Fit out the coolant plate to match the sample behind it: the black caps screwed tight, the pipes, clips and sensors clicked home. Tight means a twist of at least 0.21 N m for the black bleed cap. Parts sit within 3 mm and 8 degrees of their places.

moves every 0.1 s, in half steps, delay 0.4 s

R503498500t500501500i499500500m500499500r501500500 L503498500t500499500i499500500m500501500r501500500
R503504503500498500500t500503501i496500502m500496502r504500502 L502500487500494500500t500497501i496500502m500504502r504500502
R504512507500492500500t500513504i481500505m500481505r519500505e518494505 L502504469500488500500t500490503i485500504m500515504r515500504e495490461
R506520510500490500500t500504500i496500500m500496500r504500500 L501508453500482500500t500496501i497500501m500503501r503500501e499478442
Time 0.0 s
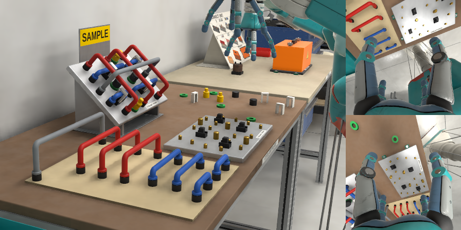C516 R560556642500600500497500400126t500427623i572500623m500572623r428500623e604528694 L537530568500600500503500600126t500573623i573500623m500427623r427500623e559502504

R510524515500490500500t500503499i499500498m500499498r501500498 L504510444500480500500t500490502i484500503m500516503r516500503e503474431
R510530520500490500500t500502498i502500497m500502497r498500497 L505512437500482500500t500501498i503500497m500497497r497500497
R509534522500490500500t500507501i490500501m500490501r510500501 L506512428500482500500t500500498i502500497m500498497r498500497e499494421
R509538522500490500500t500501499i499500499m500499499r501500499 L505516421500480500500t500501498i505500497m500495497r495500497
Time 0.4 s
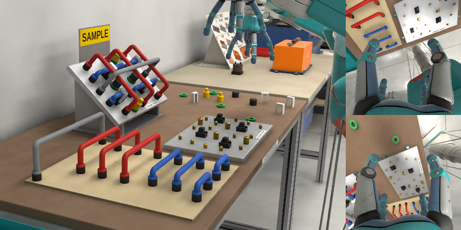C516 R561559644500600500501500400112t500436626i561500627m500561627r439500627e607527695 L537531562500600500495500600116t500566625i564500626m500436626r436500626e558500497

R509542522501490501500t500503499i497500499m500497499r503500499 L505516418500480500500t500497499i500500498m500500498r500500498
R510544523501488501500t500507499i497500499m500497499r503500499 L507518414500482500500t500495499i497500499m500503499r503500499
R511546525500488500500t500508501i489500501m500489501r511500501 L506520410500482500500t500494500i496500500m500504500r504500500
R511546525500490500500t500501499i498500499m500498499r502500499 L506522407500480500500i495500500m500505500r505500500
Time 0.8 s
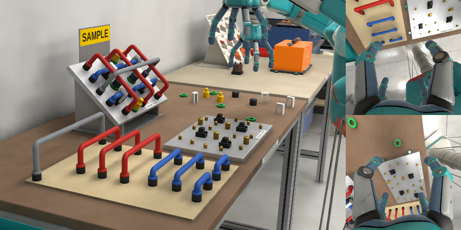C516 R563567648501600500508500400106t500439625i559500625m500559625r441500625e614526697 L537535547500600500481500598115t500565624i564500624m500436624r436500624e558498480

R511544525500490500500t500506499i497500499m500497499r503500499 L506520407499480499500i495500500m500505500r505500500
R511542525500490500500t500507499i493500499m500493499r507500499 L504520408499482499500i495500500m500505500r505500500
R510542523500490500500t500509500i496500500m500496500r504500500 L503520407500482500500t500498500i495500500m500505500r505500500
R510542523500490500500t500508500i489500500m500489500r511500500 L504520408500480500500t500492500i495500500m500505500r505500500e542510423
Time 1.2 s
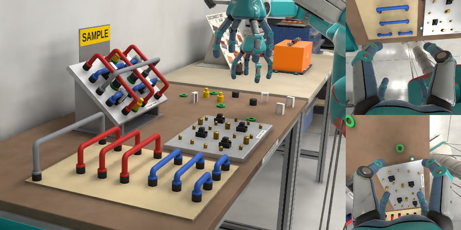C516 R564576653500600500516500401096t500445624i555500624m500555624r445500624e620525698 L538539530499600500469499595107t500559623i561500623m500439623r439500623e559500465

R510540523501490501500t500507500i495500500m500495500r505500500 L503518412500480500500t500497500i495500500m500505500r505500500
R511538522500490503500t500506500i490500500m500490500r510500500 L502516418500482500500t500492500i495500500m500505500r505500500
R509534519499490501500t500505500i495500500m500495500r505500500 L502516421499482499500t500498500i495500500m500505500r505500500
R506528516500490500500t500504500i495500500m500495500r505500500 L503514428499480499500t500492500i495500500m500505500r505500500
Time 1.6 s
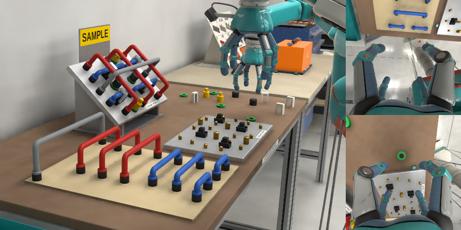C516 R566587658501600500523500403084t500452623i550500623m500550623r450500623e625522698 L538544510500600500456499590098t500557623i555500623m500445623r445500623e565504447

R505524514500490500500t500505500i495500500m500495500r505500500 L501514435500480500500t500499500i495500500m500505500r505500500
R505516509500492500500t500505500i495500500m500495500r505500500 L501510443500482500500t500492500i495500500m500505500r505500500
Rt500502500i497500500m500497500r503500500 L503508449500482500500t500498500i495500500m500505500r505500500
Rt500508498i487500497m500487497r513500497 L502504466500486500500i495500500m500505500r505500500
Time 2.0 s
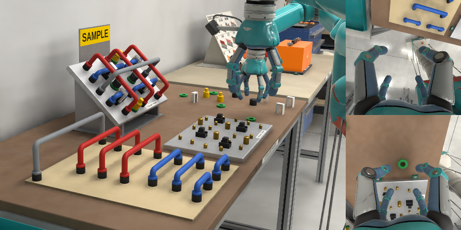C516 R568595662500600500531500405068t500459623i541500623m500541623r459500623e628520698 L538549493500600500444500583086t500550623i550500623m500450623r450500623e574507433

R500496500t500501500i498500500m500498500r502500500 L502500485t500497500i494500500m500506500r506500500
Rt500507498i489500497m500489497r511500497 Lt500490498i487500498m500513498r513500498
Rt500498501i503500501m500503501r497500501 Lt500497500i499500500m500501500r501500500
Ri503500501m500503501r497500501 L501496501i503500500m500497500r497500500
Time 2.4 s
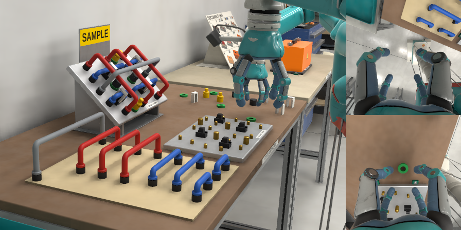C516 R569598664500600500535500406059t500464623i537500623m500537623r463500623e628521698 L538552481500600501433500574075t500544624i544500623m500456623r456500623e582509425

Li506500501m500494501r494500501
Lt500502500
R501494499 L501494501
hold
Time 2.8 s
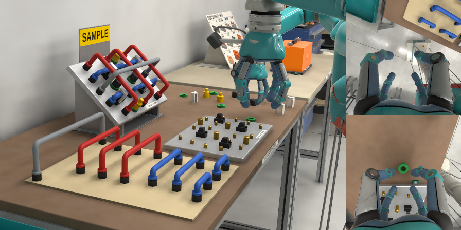C516 R569598664500600500535500406051t500467623i532500623m500532623r468500623e628521698 L538552480500600501432500573065t500540623i538500623m500462623r462500623e583509424

L503494500
hold
hold
R501506501t500501500i498500500m500498500r502500500
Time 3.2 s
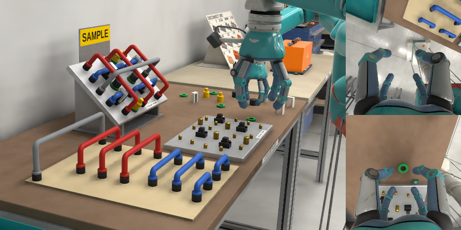C516 R569598664500600500535500406055t500466623i534500623m500534623r466500623e628521698 L538552480500600501432500573070t500542623i541500623m500459623r459500623e583509424

R501518501t500501500i499500500m500499500r501500500
R501528501t500504499i493500498m500493498r507500498
R501532501t500503500i498500500m500498500r502500500
R503534500t500504499i493500498m500493498r507500498
R501534499t500502501i500500501m500500501r500500501
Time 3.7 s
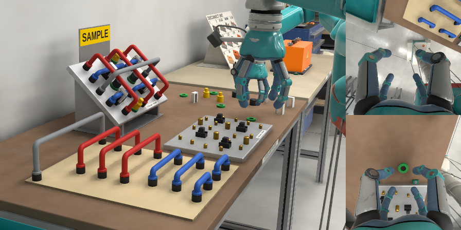C516 R569599664500600500535500406054t500466623i533500623m500534623r466500623e628522698 L538551480500600501432500573070t500542623i541500623m500459623r459500623e583509424

R500530500t500503499i494500499m500494499r506500499
R500524500t500499501i501500501m500501501r499500501
R501514499t500499500
Rt500499501i503500501m500503501r497500501
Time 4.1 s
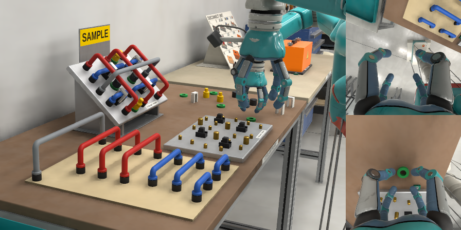C516 R569606664500600500535500406047t500469623i530500623m500530623r470500623e627526699 L538551480500600501432500573070t500542623i541500623m500459623r459500623e583509424

hold
R500496500
hold
R500498500
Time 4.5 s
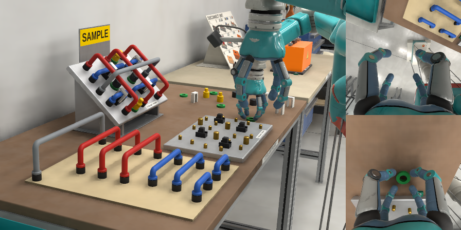C516 R569612664500600500535500406044t500470623i528500623m500528623r472500623e626531700 L538551480500600501432500573070t500542623i541500623m500459623r459500623e583509424

R500500500
R501502501
R503504500
R503504500
hold
R501502501
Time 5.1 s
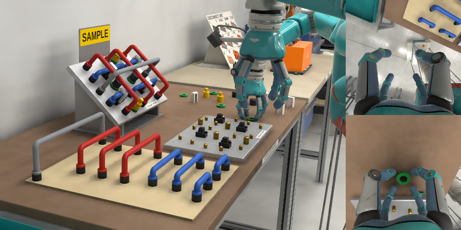C516 R569612664500600500535500406046t500470623i529500623m500529623r471500623e625531700 L538551480500600501432500573070t500542623i541500623m500459623r459500623e583509424

R500502500
R500498500
hold
hold
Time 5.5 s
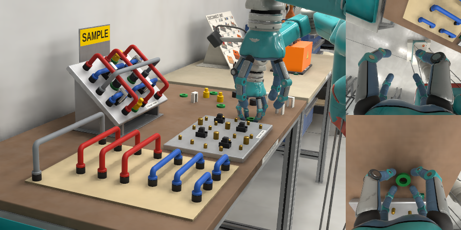C516 R569613664500600500535500406046t500470623i529500623m500529623r471500623e625532700 L538551480500600501432500573070t500542623i541500623m500459623r459500623e583509424

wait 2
Rr499500500
Rt500502500i498500500m500498500r502500500
Rt500511500i490500500m500490500r510500500
R501496501t500513500i488500500m500488500r512500500
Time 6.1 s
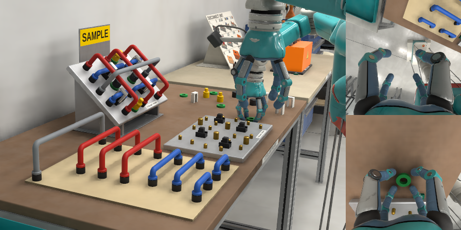C516 R569613664500600500535500406045t500470623i530500623m500529623r471500623e625532700 L538551480500600501432500573070t500542623i541500623m500459623r459500623e583509424

Rt500504499i497500499m500497499r503500499
Rt500506497i490500496m500490496r510500496
R501496499t500509496i486500494m500485494r514500494
Rr513500495
Rm500487495
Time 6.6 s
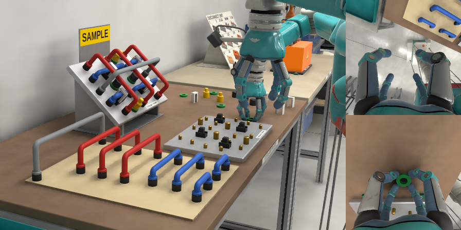C516 R569613664500600500535500406028t500480624i522500624m500522624r479500624e625532700 L538551480500600501432500573070t500542623i541500623m500459623r459500623e583509424

R500486500t500509496i487500495m500487494r512500495
R500472500
R500458500501498501500i487500494m500486494
R503448500i486500494r513500495
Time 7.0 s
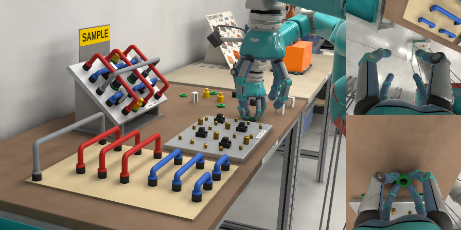C516 R569613664500600500535500406025t500481623i520500622m500520623r481500622e625532700 L538551480500600501432500573070t500542623i541500623m500459623r459500623e583509424

R499444496r513500494
R492442488t500510495m500485493
R482454473
R472472456
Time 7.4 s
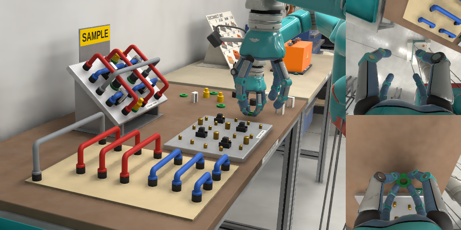C516 R569606664500600500535500407025t500481623i520500623m500520623r481500622e627526699 L538551480500600501432500573070t500542623i541500623m500459623r459500623e583509424

R464486444
R461492441
R461496438
R462496435
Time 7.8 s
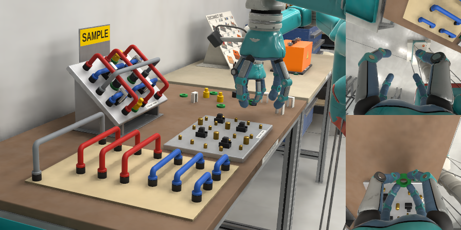C516 R566597660500600500535501407024t500481623i520500623m500520623r481500622e626525699 L538551480500600501432500573070t500542623i541500623m500459623r459500623e583509424

R463498437
R463498440
R467498444
R469498447
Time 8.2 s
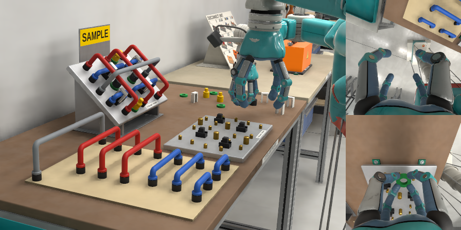C516 R557596647500600500536500407024t500482623i520500623m500520623r481500622e612540698 L538551480500600501432500573070t500542623i541500623m500459623r459500623e583509424

R470502451
R473508454
R482518471
R494524487
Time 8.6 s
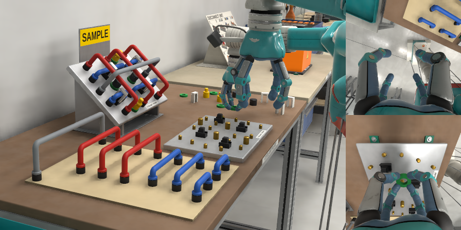C516 R548597633500600500535500406024t500482623i519500623m500520623r481500622e593551689 L538551480500600501432500573070t500542623i541500623m500459623r459500623e583509424

R500520497
hold
hold
hold
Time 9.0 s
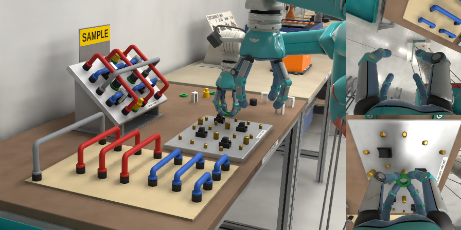C516 R544600627500600500535500406024t500482623i519500623m500520623r481500622e587555684 L538551480500600501432500573070t500542623i541500623m500459623r459500623e583509424

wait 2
R501498499
R504500499
R504502499
R503504500
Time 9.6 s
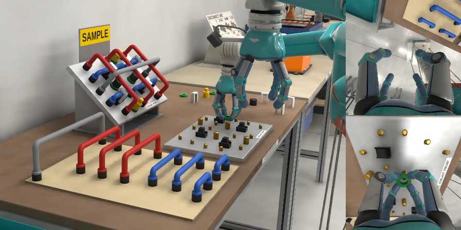C516 R544602626500600500535500407024t500482623i519500623m500520623r481500622e587556684 L538551480500600501432500573070t500542623i541500623m500459623r459500623e583509424

R501506499
R501506499
R501506499
R501506499
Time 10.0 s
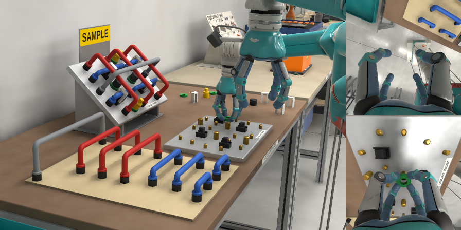C516 R544603626500600500535500407024t500482623i519500623m500520623r481500622e587557684 L538551480500600501432500573070t500542623i541500623m500459623r459500623e583509424

R501504499
R500504500
R501506501
R501506501
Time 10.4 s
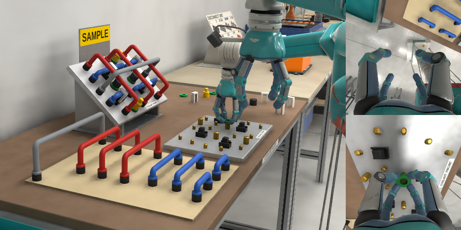C516 R544605626500600500535500406024t500482623i519500623m500520623r481500622e588558684 L538551480500600501432500573070t500542623i541500623m500459623r459500623e583509424

R503506500
R501506499
R501504499
R501504501
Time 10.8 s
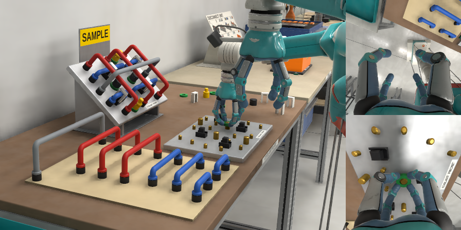C516 R544607626500600500535500407024t500482623i519500623m500520623r481500622e588558684 L538551480500600501432500573070t500542623i541500623m500459623r459500623e583509424

R501504501
R503502500
R501500499
hold
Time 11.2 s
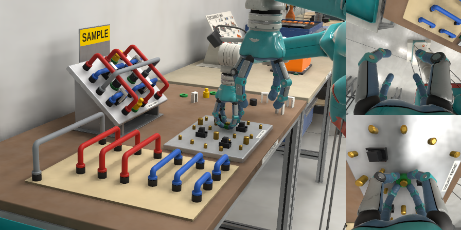C516 R544609626500600500536500407024t500482623i519500623m500520623r481500622e588559684 L538551480500600501432500573070t500542623i541500623m500459623r459500623e583509424

hold
Rt500506498i490500496m500490496r509500497
Rt500501499i498500499m500498499r502500499
Rt500499500i501500500m500501500r499500500
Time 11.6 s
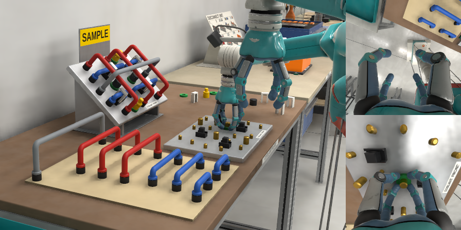C516 R544610626500600500536500407024t500481623i519500623m500519623r481500622e588560684 L538551480500600501432500573070t500542623i541500623m500459623r459500623e583509424

Rt500498500i502500500m500502500r498500500
Rt500497500i503500500m500503500r497500500
Rt500495500i506500500m500506500r495500500
Rt500492500i508500500m500508500r493500500
Ri508500500m500509500
Rt500495500i507500500m500508500
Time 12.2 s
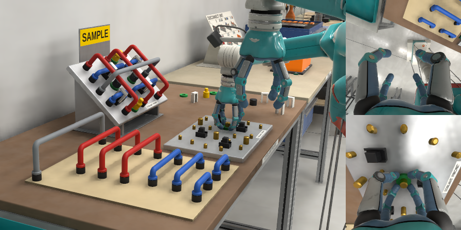C516 R544610626500600500535500407028t500480623i521500623m500521623r479500623e588560684 L538551480500600501432500573070t500542623i541500623m500459623r459500623e583509424

Rt500498500
Ri504500501m500504501
hold
Rt500504499i495500499m500495499r506500499
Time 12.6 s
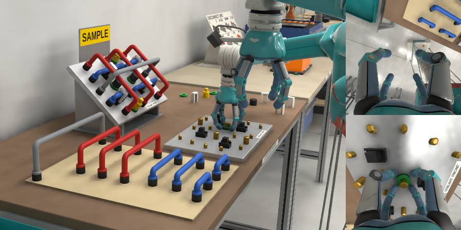C516 R544610626500600500535500407043t500472623i528500623m500528623r473500623e588560684 L538551480500600501432500573070t500542623i541500623m500459623r459500623e583509424

Rt500508498i488500497m500488497r511500497
Rt500510497i484500495m500484495r515500495
R503492500t500497501i501500501m500501501r495500501
R503476500t500494502
R501456501i509500503r489500503
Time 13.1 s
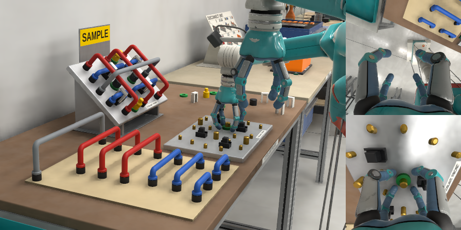C516 R544610626500600500535500407041t500474622i528500622m500528622r476500622e588560684 L538551480500600501432500573070t500542623i541500623m500459623r459500623e583509424

R501444504i504500501r495500501
R501442513
R501450534
R502464554
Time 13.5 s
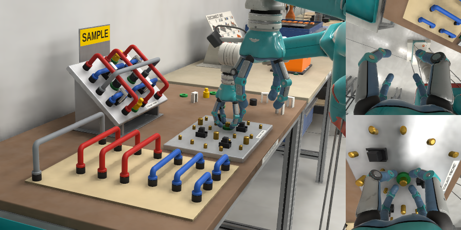C516 R544605626500600500535500406042t500472623i527500623m500528623r473500623e588558684 L538551480500600501432500573070t500542623i541500623m500459623r459500623e583509424

R503482572
R502494581
R502496587
R502496589
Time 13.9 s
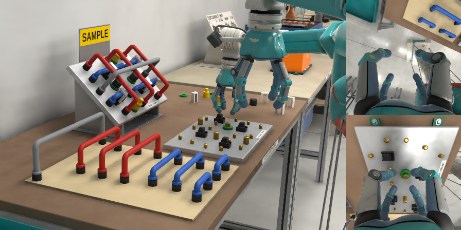C516 R544596631499600500536500407044t500472623i529500623m500529623r471500623e589553686 L538551480500600501432500573070t500542623i541500623m500459623r459500623e583509424

R504496592501500499500
R504496595t500499500i501500500
R506496594
R505496597
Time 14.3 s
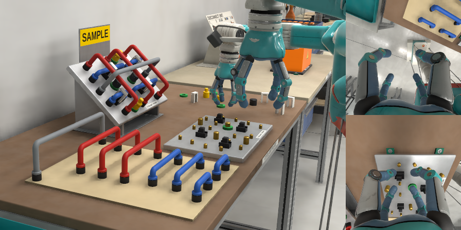C516 R545595651500600500536500407044t500472623i529500623m500529623r471500623e603545694 L538551480500600501432500573070t500542623i541500623m500459623r459500623e583509424

R505498597
R504498595
R506498594
R506498594
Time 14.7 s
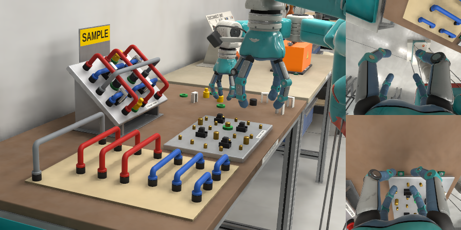C516 R546595672500600500535500407044t500471623i529500623m500529623r471500623e613539698 L538551480500600501432500573070t500542623i541500623m500459623r459500623e583509424

R505498587
R504504577
R503524561
R502544544
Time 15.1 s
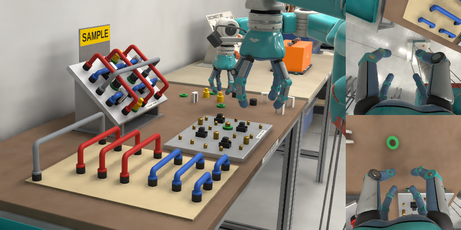C516 R547596692500600500536500407045t500471623i530500623m500529623r471500623e619535699 L538551480500600501432500573070t500542623i541500623m500459623r459500623e583509424

R501552523
R501550507e494518500
R504544499
R503534497
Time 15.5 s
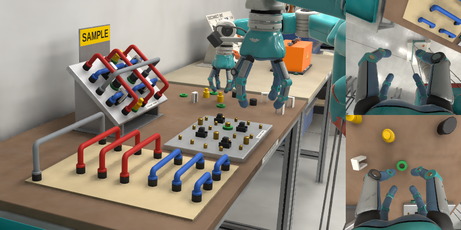C516 R547601706500600500535500407045t500471623i530500623m500529623r471500623e619537699 L538551480500600501432500573070t500542623i541500623m500459623r459500623e583509424

R504518499
hold
hold
R500496500
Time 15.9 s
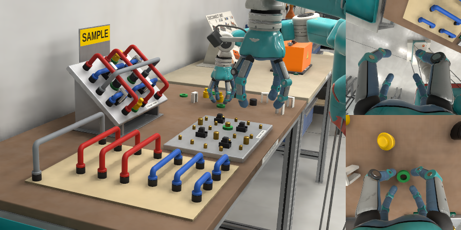C516 R548611706500600501536500407045t500471623i530500623m500529623r471500623e618541699 L538551480500600501432500573070t500542623i541500623m500459623r459500623e583509424

hold
R500498500
R499502499
R496506498
R497506500
